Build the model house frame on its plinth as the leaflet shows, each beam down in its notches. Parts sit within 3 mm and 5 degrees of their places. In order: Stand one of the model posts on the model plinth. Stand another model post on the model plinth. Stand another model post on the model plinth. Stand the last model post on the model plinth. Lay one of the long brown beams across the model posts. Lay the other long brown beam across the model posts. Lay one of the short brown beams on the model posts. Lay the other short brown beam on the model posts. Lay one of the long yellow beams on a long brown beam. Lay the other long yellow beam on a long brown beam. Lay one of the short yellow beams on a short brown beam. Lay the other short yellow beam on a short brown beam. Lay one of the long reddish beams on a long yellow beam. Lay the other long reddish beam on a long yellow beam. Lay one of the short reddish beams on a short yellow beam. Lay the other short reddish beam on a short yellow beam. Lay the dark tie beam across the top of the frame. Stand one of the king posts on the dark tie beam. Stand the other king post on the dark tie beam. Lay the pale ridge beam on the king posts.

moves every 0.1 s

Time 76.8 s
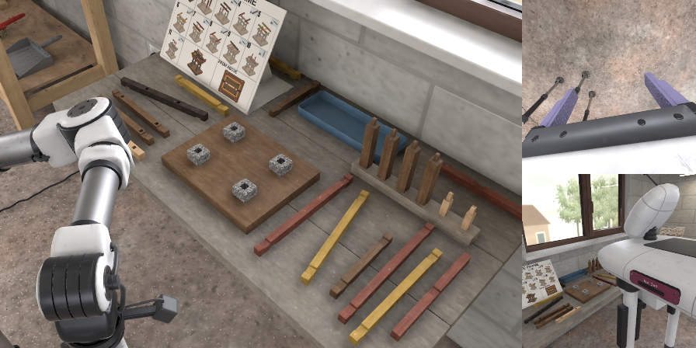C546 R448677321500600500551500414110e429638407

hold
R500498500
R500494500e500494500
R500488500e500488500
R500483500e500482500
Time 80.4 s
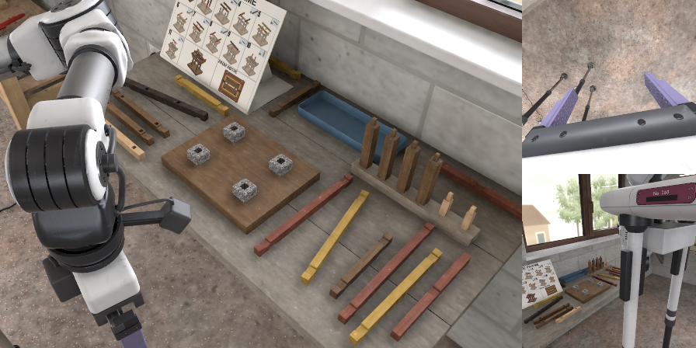C546 R459632320500600500553500415110e437593406

B519471510
B521468511
B522466512
B524463513
B526461514
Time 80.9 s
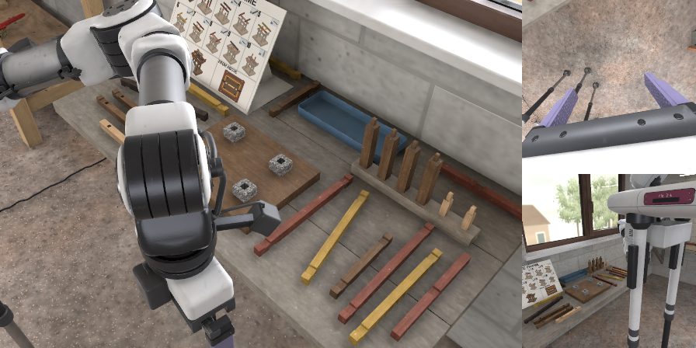C546 R481632318500600500557500418110e455593403

B528459514
B528458514
B528457515
B529457515
B529457515
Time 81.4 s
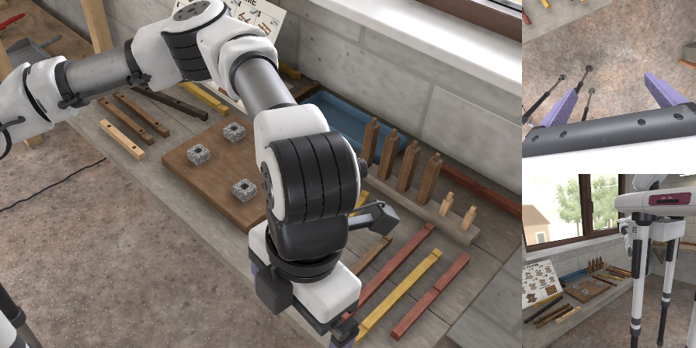C546 R510632317500600500561500421110e478593401

B528457515
B528458514
B527459514
B526461513
B524464513
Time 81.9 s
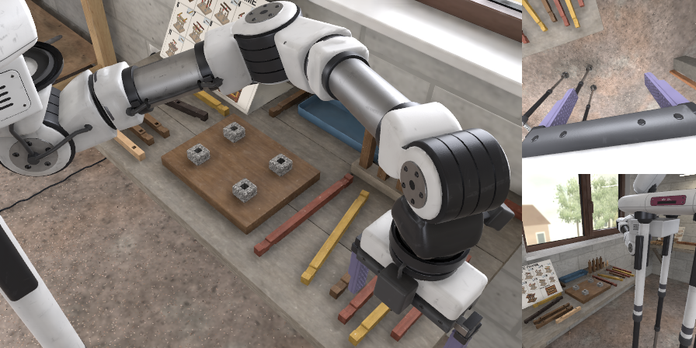C546 R537632318500600500565500424110e502593399

B522467512
B520469511
B518472509
B516476508
B514480507
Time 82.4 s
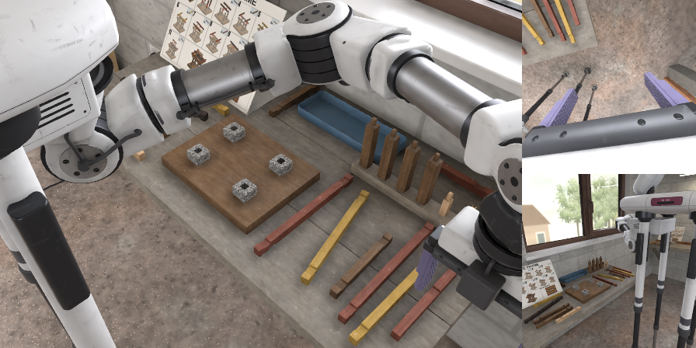C546 R556632319500600500568500427110e518593399

B511484506
B508488504
B504492502
hold
hold
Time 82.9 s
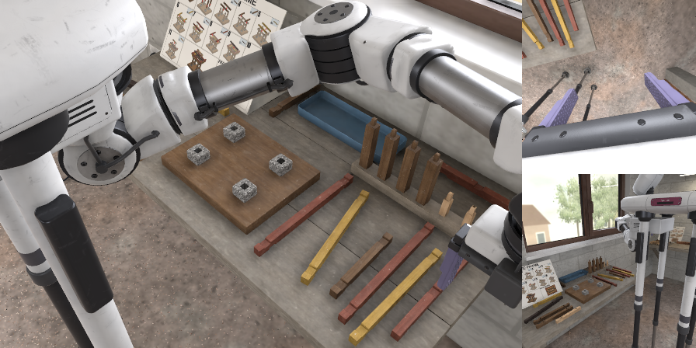C546 R561632319500600500569500428110e524593399

hold
hold
hold
hold
hold
R503504515500498500460
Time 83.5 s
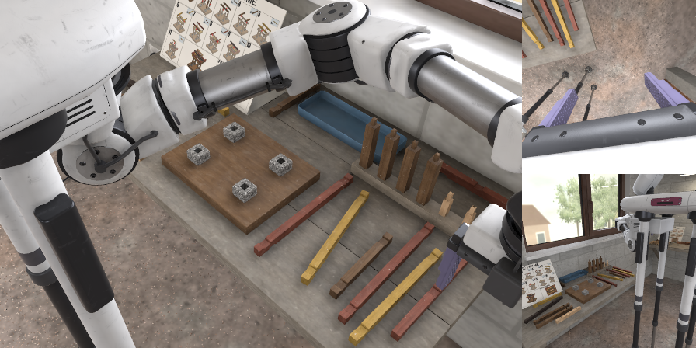C546 R561632319500600500569500428110e524593399

R507509530500495500460
R511513542500490500460
R512514548500485500500
R512514550500482500500
R512514549500482500500
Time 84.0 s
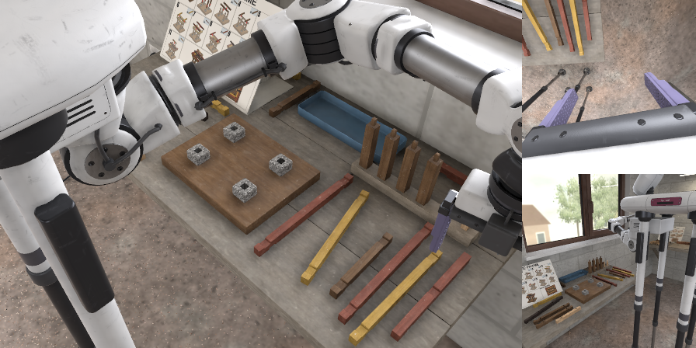C546 R567638341500600500583500444104e519596417

R512514548500482500460
R511513547500481500460
R512513547500481500464
R512514548500481501500
R513513548501481501500
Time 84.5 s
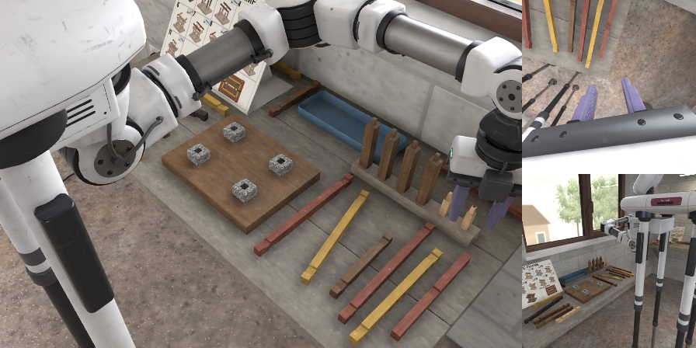C546 R573646367500600499597500476040e512600433

R514513547501482500500
R513513547500482499500
R511514547500481500500
R511514547500481500500
R511515546500481500500
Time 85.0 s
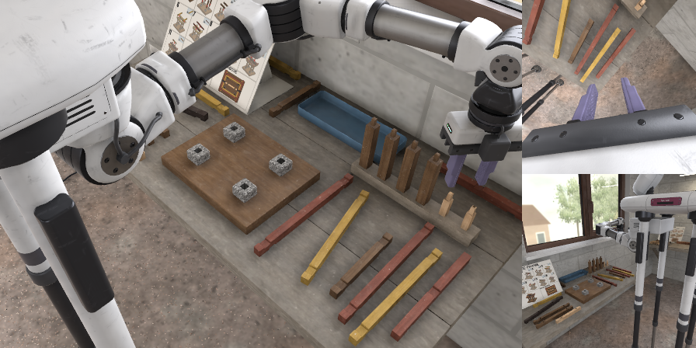C546 R579653390500600500600500508040e505603443

R511514546501481500500
R511513546501482500500
R512512547500482499500
R512513549500481499500
R512515549500481500500
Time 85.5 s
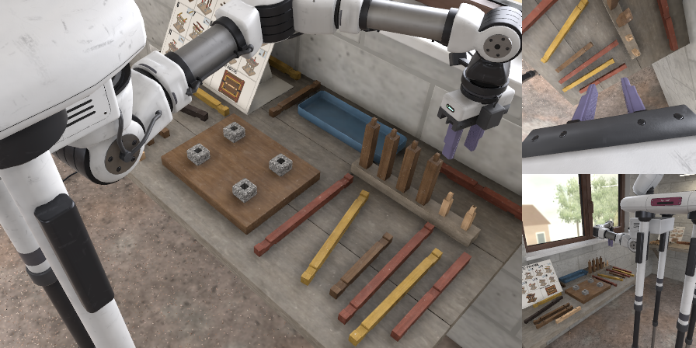C546 R586661419500600500589500546040e501607448

R513517548500482500500
R512519547501484500500
R510521544501486500500
R508523532501491500500
R505523518500496499500
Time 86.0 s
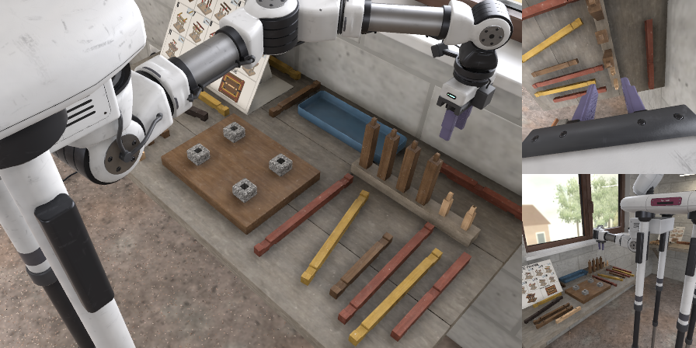C546 R592671442499600500573501568040e502613447

R502514506500499499500
hold
hold
hold
R498512500
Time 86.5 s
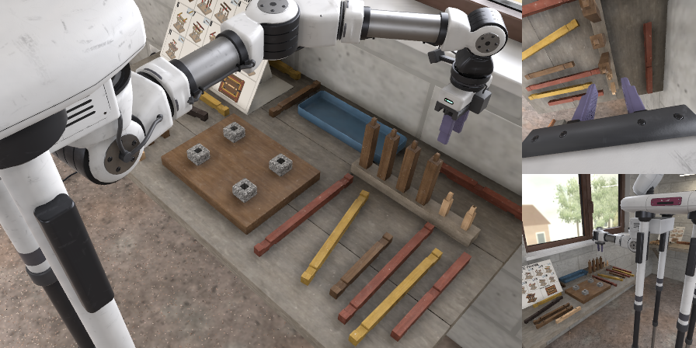C546 R593675444500600500572500569040e502615448

R496525500
R494536500
R493540501
R495541501
R498539500
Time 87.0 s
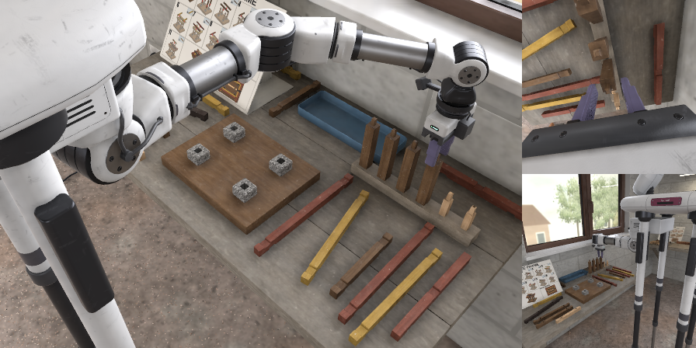C546 R590693444500600500572500569040e500624450

R500531499
R500522500
R500511500
R499504500
hold
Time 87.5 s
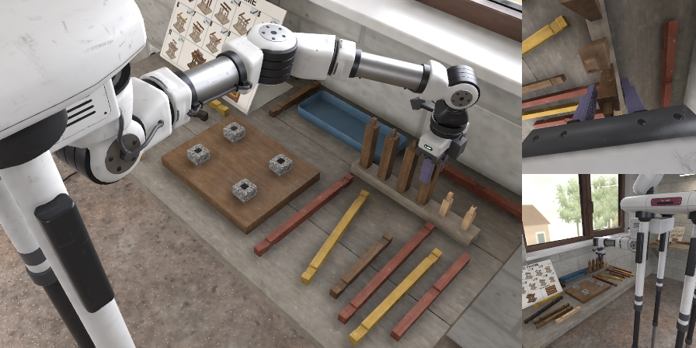C546 R590704444500600500572500569040e501629449

R500500501500499500460
hold
R500499500500500500500
hold
R500500500
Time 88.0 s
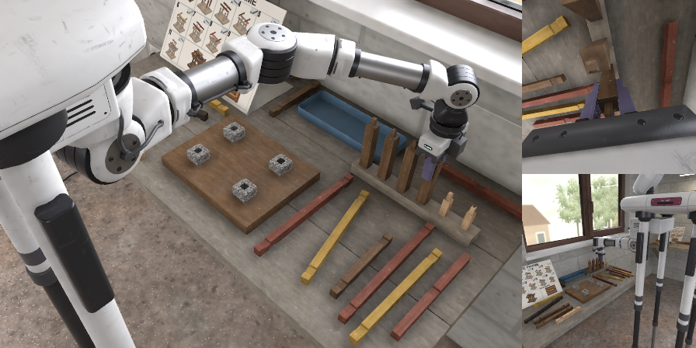C546 R590703444500600500572500569024e500629449

hold
R500499500
R500491500
R500483500
R500479500
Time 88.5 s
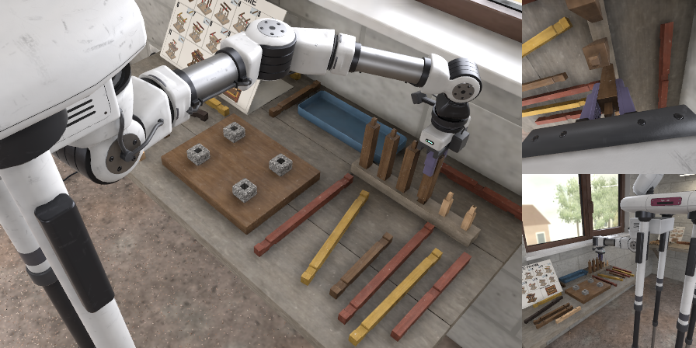C546 R590699444500600500572500569023e500627449

R500481500
R501488500
hold
hold
R500500500
R498498500
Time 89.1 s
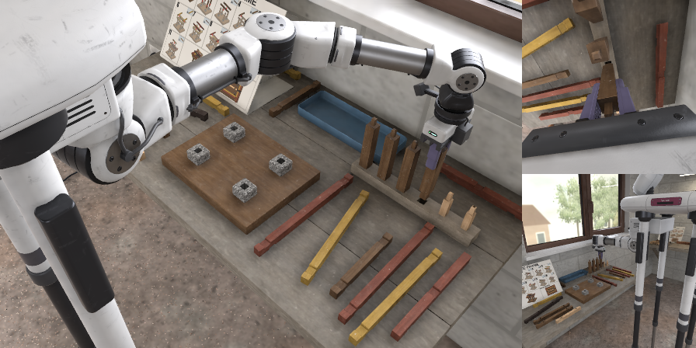C546 R590695444500600500572500569023e500624450

R490491498
R479484496
R466485494e469492524
R456490491e463495526
R451494491
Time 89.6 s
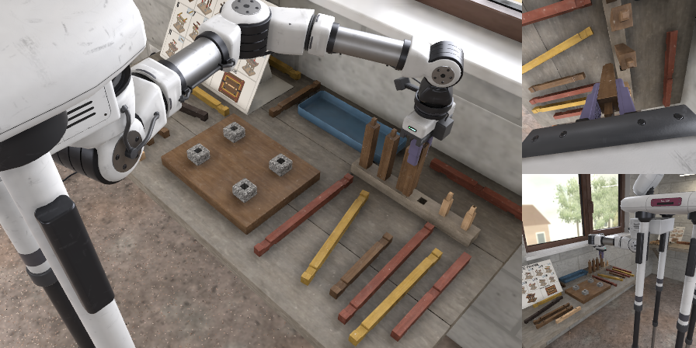C546 R576689441501600500572499569023e487621459

R450494491
R449495490
R450496489
R449496489
R447496490
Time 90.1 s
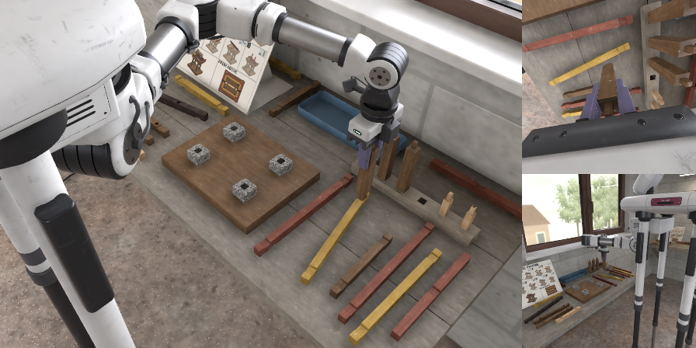C546 R549686436501600500572499569023e465617470

R447497493
R447498495
R448498498
R449497501e451497502
R449497506e447499499
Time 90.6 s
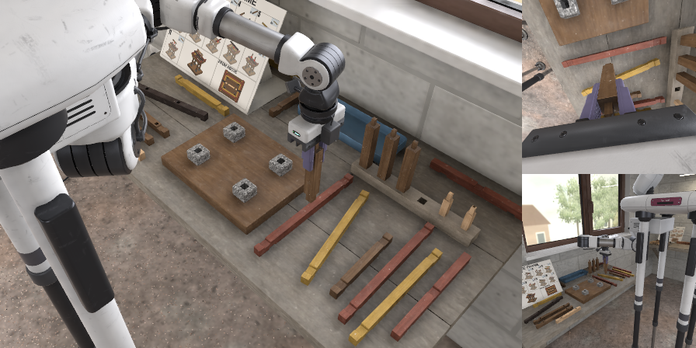C546 R521685434501600500572499569023e439614473

R449498512
R452498518
R455499522
R457501524
R460505523
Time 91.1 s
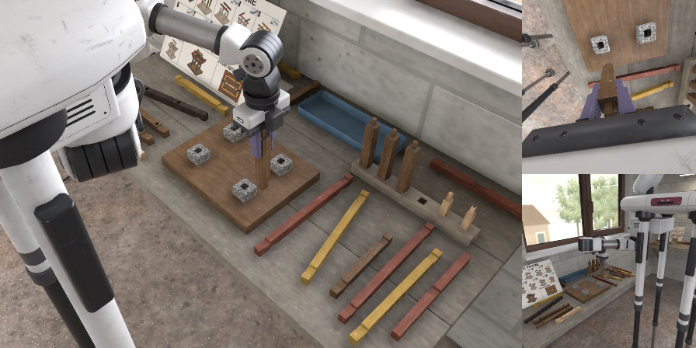C546 R495684444500600500572500569023e408613467

R471511517
R484514510
R494510505
hold
hold
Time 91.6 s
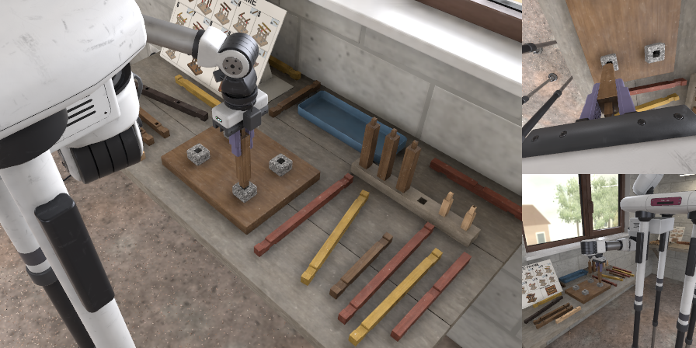C546 R487689449500600500572500569023e399614463

R500500500
hold
R500502501
R501504502
R501506501
R500507500
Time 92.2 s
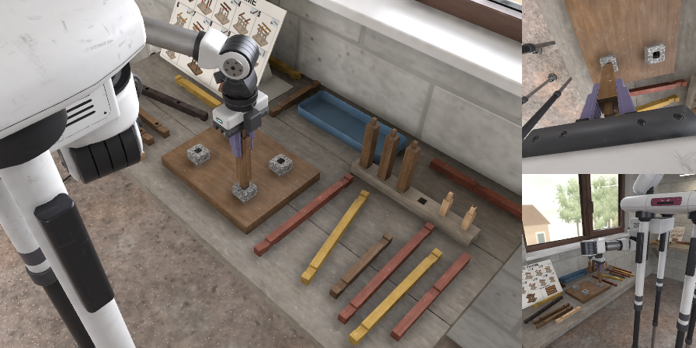C546 R487691450500600500572500569023e399615464

R500510500
R500513500
R500512500
R500508500
R500504500
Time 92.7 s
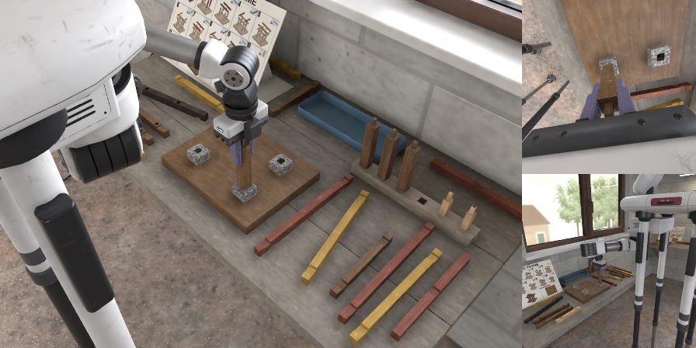C546 R487696450500600500572500569023e399618464

hold
hold
R500500500500499500517
hold
R500500500500500500500
hold
